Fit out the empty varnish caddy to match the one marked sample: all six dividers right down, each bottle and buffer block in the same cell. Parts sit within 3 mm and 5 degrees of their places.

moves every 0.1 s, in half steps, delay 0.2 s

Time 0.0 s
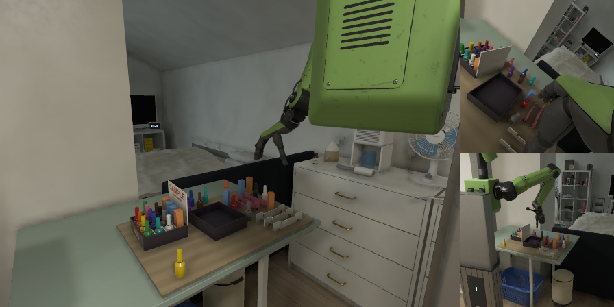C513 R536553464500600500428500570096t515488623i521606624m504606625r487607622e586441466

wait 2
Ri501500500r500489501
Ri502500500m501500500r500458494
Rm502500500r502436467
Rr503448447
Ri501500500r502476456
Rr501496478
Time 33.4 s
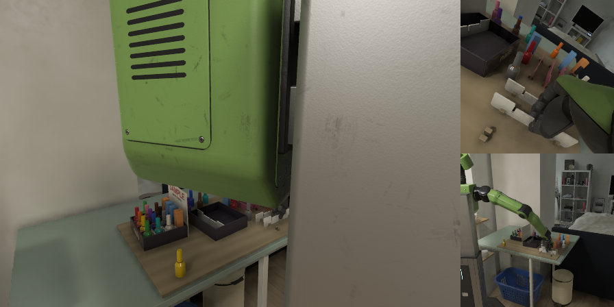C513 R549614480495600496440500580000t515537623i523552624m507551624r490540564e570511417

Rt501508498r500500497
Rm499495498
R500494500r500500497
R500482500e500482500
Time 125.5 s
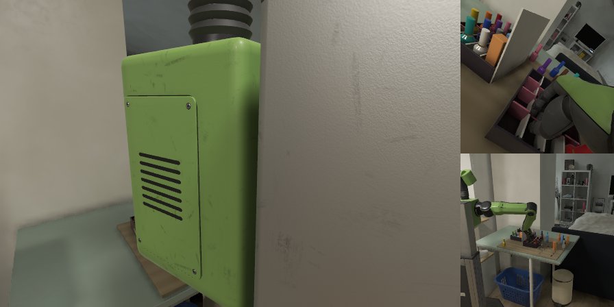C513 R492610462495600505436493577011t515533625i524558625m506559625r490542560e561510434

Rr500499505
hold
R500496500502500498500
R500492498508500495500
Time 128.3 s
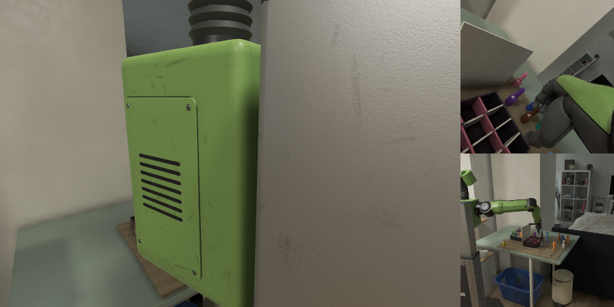C513 R488590495487597523408480534042t515519625i524575625m506575626r490540566e557503436

R579500537499478494500
R590500530499478494500
R598502523501478492500
R601504515501480490500
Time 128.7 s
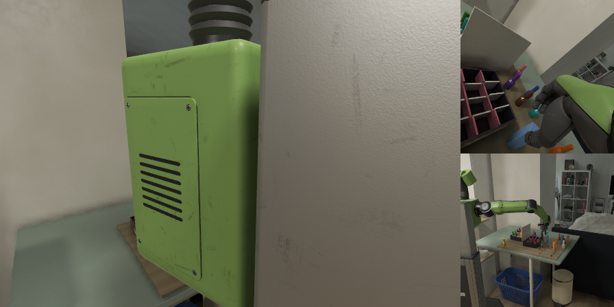C513 R504589502487597520403483520042t515519625i524575625m506575626r490540566e558506435

R602504507501480490500
R603508497501480488500
R599508491503480488500
R585506487503480488500
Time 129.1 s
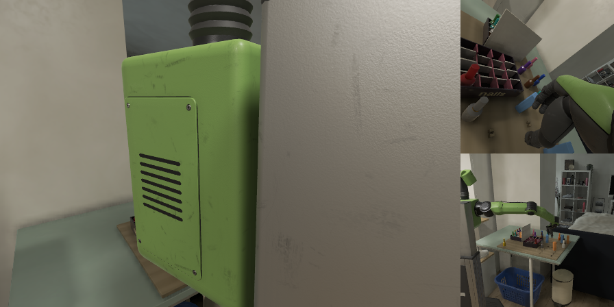C513 R527591503491598520401490504042t515519625i524575625m506575626r490540566e561510434

R571506486503482488500
R549504486501488492500
R531502489500492496500
R514500495500494496500
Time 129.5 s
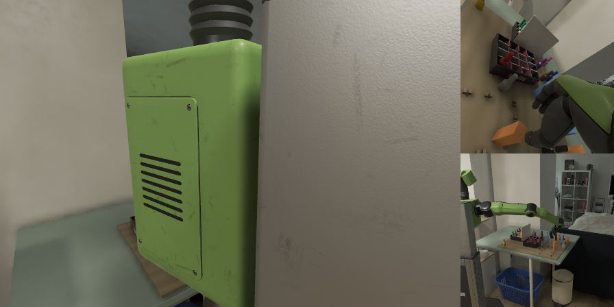C513 R544592501495598521401497491042t515519625i524575625m506575626r490540566e562512433

R504500498
hold
hold
R498510500500504500500m500499500
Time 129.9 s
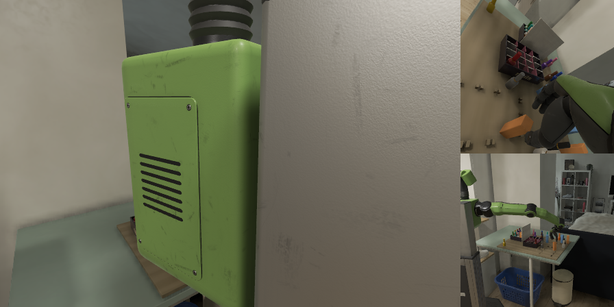C513 R545592500496598521401498489042t515519625i524575625m506575626r490540566e562512433

R498518498502508500500
R500522498502508500500
R500520500504506498500
R498518500
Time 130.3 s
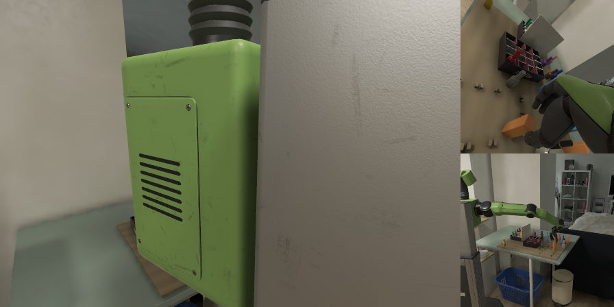C513 R545595500497597522400498493042t515519625i524575625m506575625r490540566e563513433

R498514498504500496500t500505500i500496500m500495500
R498512498t500506500
R498508500i500496500m500495500
R500504500502502500500t500505500i500496500m500495500
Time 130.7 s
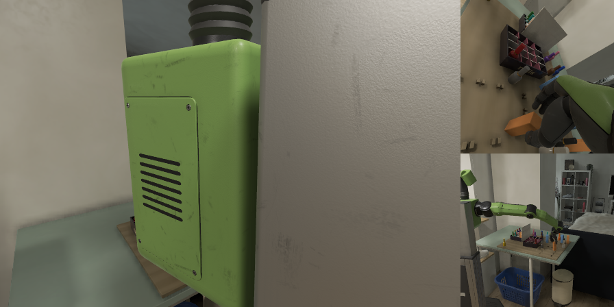C513 R545598500499597525400500494035t515522625i524572625m506571626r490540566e564514432

Rt500505500i500496500m500495500
Rt500505500i500496500m500495500
Rt500505500i500496500m500494500
Rt500500499i500496500m500499499
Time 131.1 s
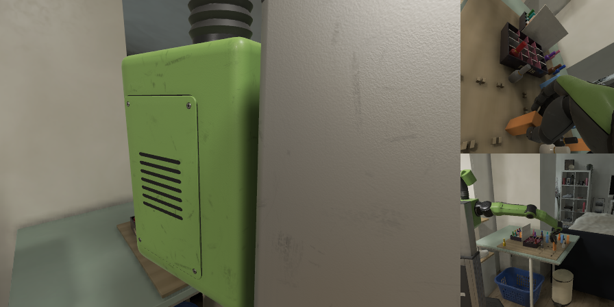C513 R545599500499597526400500495024t515528625i524567625m506565626r490540566e564514432

Ri500496500m500500499
Rt500503499i500501500m500498499
Rt500508499i499500500m500496500
R500498500t501513498i499498499m500494499r500500497
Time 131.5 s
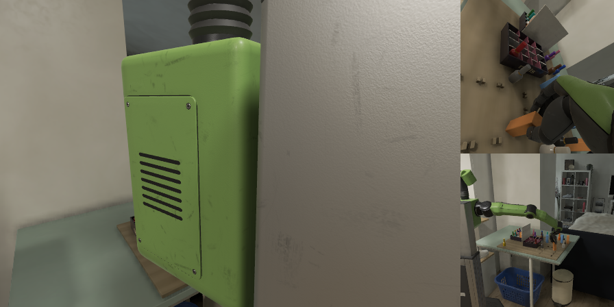C513 R545599500499597526400500495024t515527624i524565625m506565625r490540566e564514432

R500490500t501514497i499494499m500493498e500492500
R500476500t501512497i499494498m500492497r500500497e500478500
R498462498r500500497e500464500
R498450498e498456502
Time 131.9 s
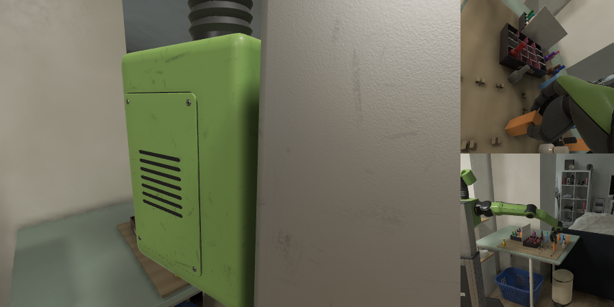C513 R545595500499597525400500495021t516529624i523565625m507564626r490540562e564512432

R498442498t500512497i500495499r500500497e498452502
R500448498e498456502
R500452498r500501497e500456500
R500456496e500458500
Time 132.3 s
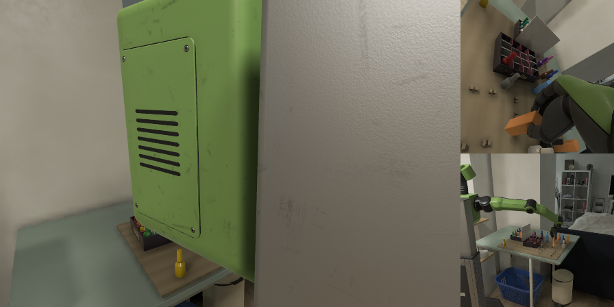C513 R545584500498597525400500494021t516529625i524565625m507564626r490540559e564501432

R500456496e500458500
R500462496r500501498e502458498
R498474498e502468498
hold
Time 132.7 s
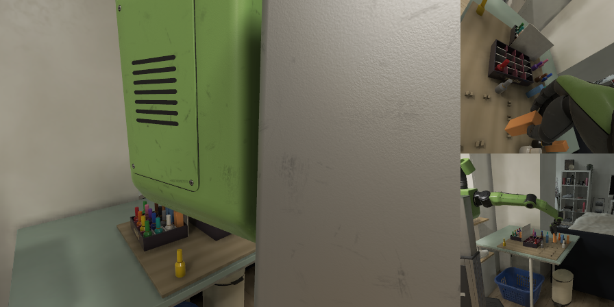C513 R545575500499597525400500494021t515529625i524565625m507564626r490542557e564491432

hold
hold
hold
hold
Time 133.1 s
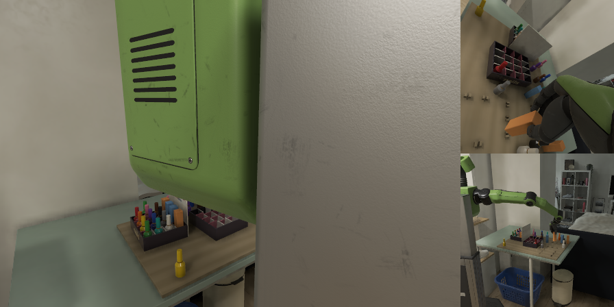C513 R545575500499597525400500495021t515529625i524565625m507564626r490542556e564490432

R483498492500494502500m499492496r500501500
R463500485498488502500
R442502475496480504500
R427502465495474506500
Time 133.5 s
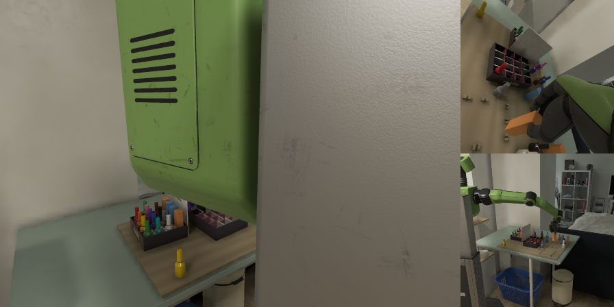C513 R539575498496597524401499488021t515529625i524565625m506564625r490543556e563489433

R416500456495472508500
R410498450495472510500
R413498444495472510500
R417498440495472508500
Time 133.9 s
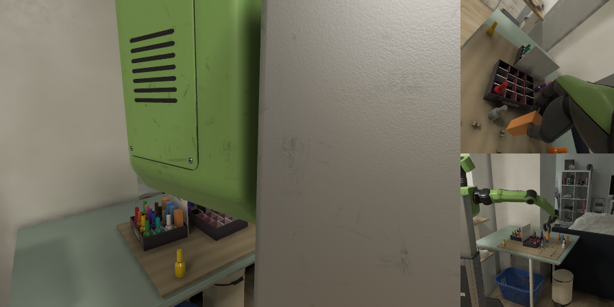C513 R522575489487597520405493470021t515529625i524565625m506564625r490543556e560486435

R419498435495472508500
R424500429495472506500
R430504426497474506500
R437508420498476504500
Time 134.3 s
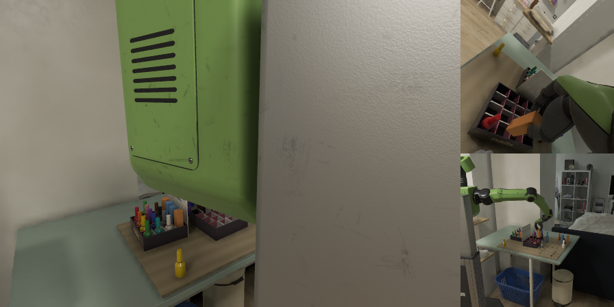C513 R504576475479597513414488451021t515529625i524565625m506564625r490543556e556482437

R445514417500478502500
R455522420504480498500
R469528437508484495500
R484530456513490493500
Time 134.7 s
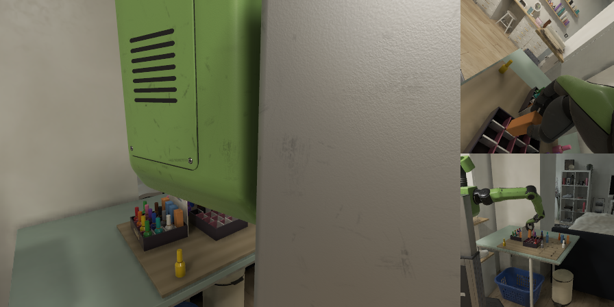C513 R492579457476597510424488437021t515529625i524565625m506564625r490543556e551479439

R494524477512494495500
R499514494510498497500
R500506500
hold
